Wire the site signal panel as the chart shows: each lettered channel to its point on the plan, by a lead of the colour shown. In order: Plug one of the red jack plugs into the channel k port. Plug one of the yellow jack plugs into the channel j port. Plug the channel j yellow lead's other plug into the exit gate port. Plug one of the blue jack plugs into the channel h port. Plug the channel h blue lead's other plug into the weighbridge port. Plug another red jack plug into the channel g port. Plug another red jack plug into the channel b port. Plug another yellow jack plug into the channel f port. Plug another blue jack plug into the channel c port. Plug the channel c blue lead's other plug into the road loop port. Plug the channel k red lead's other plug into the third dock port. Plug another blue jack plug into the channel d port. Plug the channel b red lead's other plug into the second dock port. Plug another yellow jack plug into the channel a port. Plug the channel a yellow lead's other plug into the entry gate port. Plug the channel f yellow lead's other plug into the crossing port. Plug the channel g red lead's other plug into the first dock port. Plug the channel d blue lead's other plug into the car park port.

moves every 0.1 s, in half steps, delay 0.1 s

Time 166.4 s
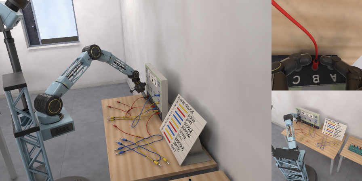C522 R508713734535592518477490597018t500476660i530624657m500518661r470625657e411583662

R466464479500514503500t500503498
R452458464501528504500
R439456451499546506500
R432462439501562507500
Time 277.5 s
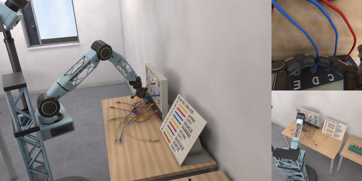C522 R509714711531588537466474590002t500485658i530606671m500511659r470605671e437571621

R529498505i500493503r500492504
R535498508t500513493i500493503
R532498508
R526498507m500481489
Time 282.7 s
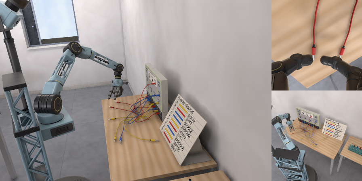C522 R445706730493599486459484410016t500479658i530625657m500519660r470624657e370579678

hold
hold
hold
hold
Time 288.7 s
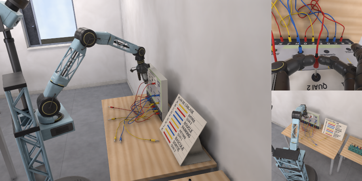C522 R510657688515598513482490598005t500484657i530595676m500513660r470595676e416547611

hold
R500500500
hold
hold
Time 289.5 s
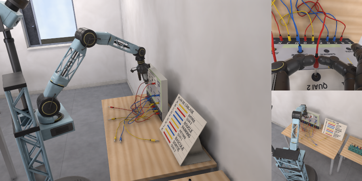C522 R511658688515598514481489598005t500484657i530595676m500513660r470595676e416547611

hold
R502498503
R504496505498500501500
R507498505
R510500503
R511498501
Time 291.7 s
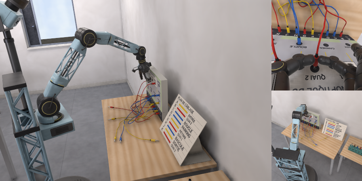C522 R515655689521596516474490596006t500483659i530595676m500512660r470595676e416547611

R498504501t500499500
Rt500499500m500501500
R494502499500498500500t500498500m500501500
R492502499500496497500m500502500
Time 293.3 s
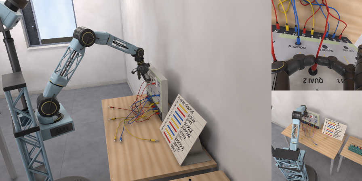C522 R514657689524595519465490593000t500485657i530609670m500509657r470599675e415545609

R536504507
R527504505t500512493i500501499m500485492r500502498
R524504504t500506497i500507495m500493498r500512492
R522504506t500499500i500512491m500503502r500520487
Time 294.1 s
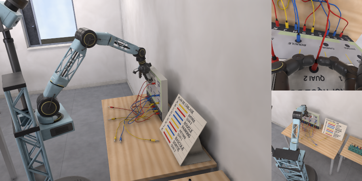C522 R517657689524595519465490593005t500483657i530619662m500511656r470620661e417547609

R505502503t500498501i500505496m500509507
R500502503m500509508
R498504501t500500501m500506505
R496500501m500498499
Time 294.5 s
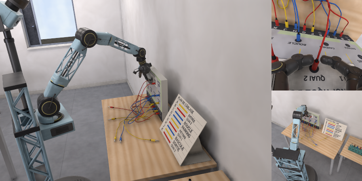C522 R517657689524595519465490593015t500481658i530624658m500519663r470625657e417547609

R497498502m500496497
hold
R497498500t500498499m500501498
R496496498t500498499
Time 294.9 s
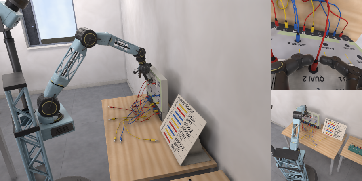C522 R517657690524595519465490593012t500481659i530624657m500516660r470625657e417547609

R493486495t500498499m500502500
R487472490
R485460471501502502500
R484458447500506503500t500501500
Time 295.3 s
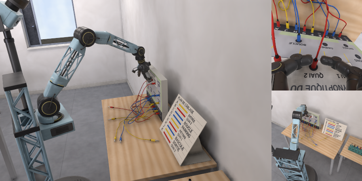C522 R515653688524595519465490593016t500479658i530624657m500518660r470625657e415545608

R489464422499510506500
R495474402499514506500
R499484392501516507500
R502494386499516508500
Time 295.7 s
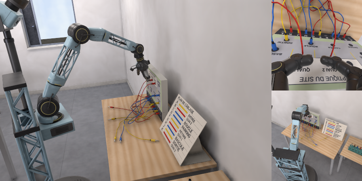C522 R513647672523596517472489596015t500480658i530624657m500518660r470625657e409539600

R504502388499514508500
R505512389499514508500
R503518391499516508500
R504526392499516508500
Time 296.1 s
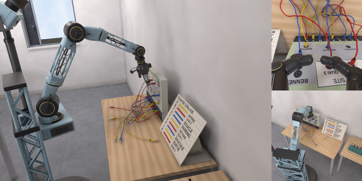C522 R513648649520597516483488598015t500480658i530624657m500518660r470625657e405535591

R503534394499514508500
R500540393499514508500
R495544397501514507500
R496548401501514507500
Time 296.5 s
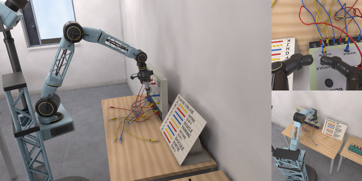C522 R513655627516598514494487599015t500480658i530624657m500518660r470625657e405534584

R500552406501512507500
R507558408501512507500
R507562408501514507500
R501562410501514507500
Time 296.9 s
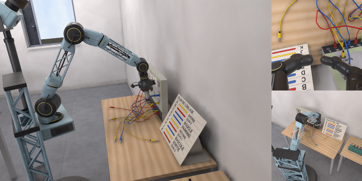C522 R513666608512598514504486599015t500480658i530624657m500518660r470625657e408535578

R501564413501512507500
R502568415501512507500
R504572411501514507500
R504572408502514506500
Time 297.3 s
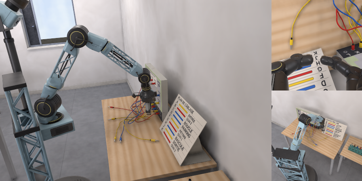C522 R513680590508599514514485598015t500480658i530624657m500518660r470625657e415539571

R505570409502512506500
R509570411502512506500
R509574424501510504500
R505578445500508503500
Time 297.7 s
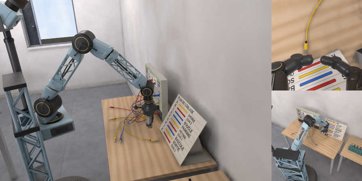C522 R514694571505599515523485596015t500480658i530624657m500518660r470625657e424546563

R501570469
R498554491500502500500
R497532500e515516503
hold
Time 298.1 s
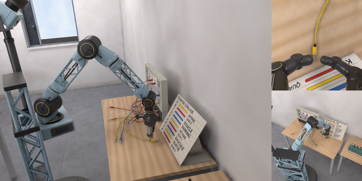C522 R514708566504599515526484595015t500480658i530624657m500518660r470625657e432554558

hold
hold
hold
hold
hold
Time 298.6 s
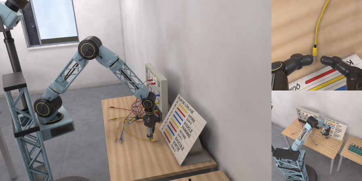C522 R514708566504599515526485595015t500480658i530624657m500518660r470625657e433555558

hold
R500500503
hold
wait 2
R500514500500502500500
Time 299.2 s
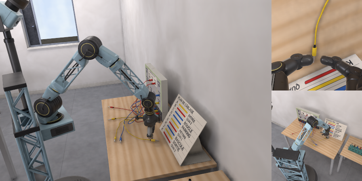C522 R514708566504599515526485595015t500480658i530624657m500518660r470625657e433555559

R497530500
R496546501500504500500
R495550504500504500500
R495544504
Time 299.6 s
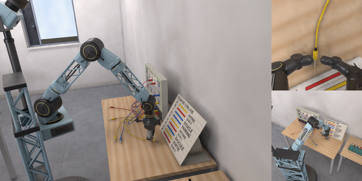C522 R513715566504599515528485595015t500480658i530624657m500518660r470625657e435557558

R498530501t500502500m500498500
R499516498t500505500m500495500
hold
Rt500504500m500495500
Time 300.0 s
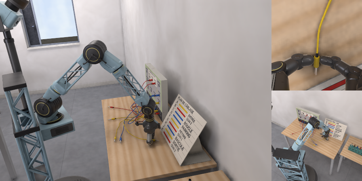C522 R513721566504599515529485595010t500482658i530624657m500516660r470625657e439561558

R498498501t500499500m500499500
R498500501t500501498i500498502m500495497r500499501
Ri500496503r500497502
R498496501t500503498m500495497r500496503
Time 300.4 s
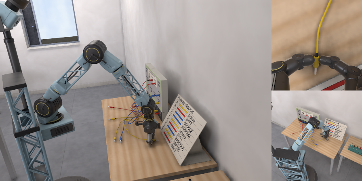C522 R513721567504599515529485595008t500483658i530624658m500514660r470624658e439561558

R498486501i500497502m500496498
R499470498i500496503r500495504
R498458497
R498454497i500497503
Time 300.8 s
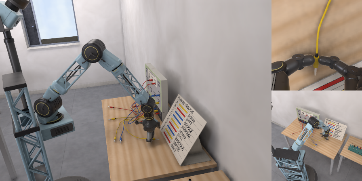C522 R513717566505599515529485595007t500483657i530619662m500514659r470619662e437559558

R500458500
R503474500
hold
Ri500501499
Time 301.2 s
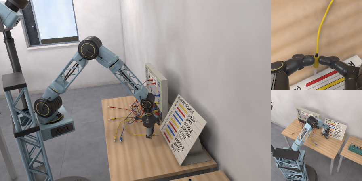C522 R513710566504599515529485595007t500483657i530617664m500514659r470617664e433555558

hold
R497498500500502500500
R489490493499506498500i500499501
R478480482499512498500
R461462467498522497500
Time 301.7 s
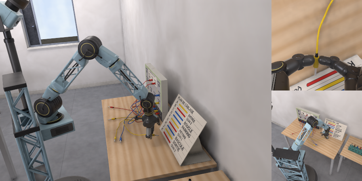C522 R512709566505599514530485594007t500483657i530618663m500514659r470616664e432554559

R447450455496530495500i500501499
R439442449495532494500
R436444444495534494500
R435454437495536497500i500499500
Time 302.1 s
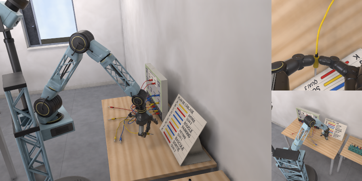C522 R502700558511599511547485587007t500483657i530617663m500514659r470616664e420544560

R433466431496536498500
R435476427497536500500
R437480423496538501500
R438482424496538501500t500503499i500499501m500495498r500499501
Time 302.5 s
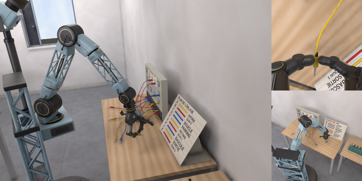C522 R489692544516599505567486573007t500483657i530616664m500513659r470616664e406535560

R439482426496538501500t500504499i500498502m500494498r500498502
R445482421496536501500t500504498i500497502m500494497r500497502
R453480417498534501500t500505497i500497502m500492496
R466478415498530501500t500506497i500497502m500491496
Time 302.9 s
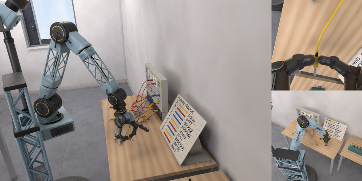C522 R476689528516599498584487552006t500484658i530614665m500513660r470615665e398531560

R474478409498528501500i500497502r500497502
R481480408498526501500t500507497i500497502m500490495r500496502
R486484407498526501500t500507496i500497502m500489494r500496503e510506487
R490484406498526501500t500508496i500497502m500488494r500496502
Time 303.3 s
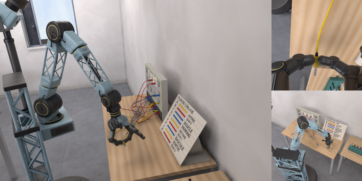C522 R470684510515599495593487534006t500484658i530611667m500513660r470611667e395530557

R492484412498524501500t500509495i500497502m500487493r500497502
R492486428500518500500i500496502m500486493r500497502
R490492449500514500500i500496502m500485492r500497502
R494496477
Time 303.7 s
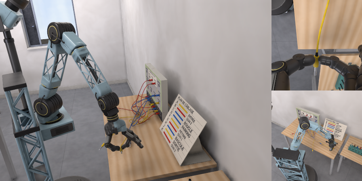C522 R468681492514599492598488518006t500484658i530607670m500513661r470607670e397532553

R499498493t500510494i500497502m500484490r500497502
R500498500497500500500
R500500500t500511493i500497502m500482489r500496502
Rt500512493i500497502
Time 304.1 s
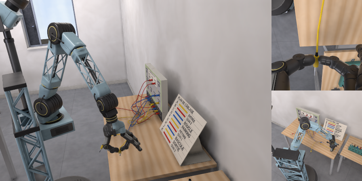C522 R467681489514599491598488515006t500484658i530603672m500513661r470604672e398532553

Ri500497502m500481488r500496502
Rt500513492i500496502m500480488r500497501
hold
R502500499i500496501m500479487r500497502
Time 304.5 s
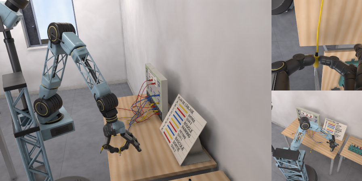C522 R467681489514599491598488515006t500484658i530600674m500513661r470600674e398532553

hold
Rt500514491i500498501r500497502
hold
hold
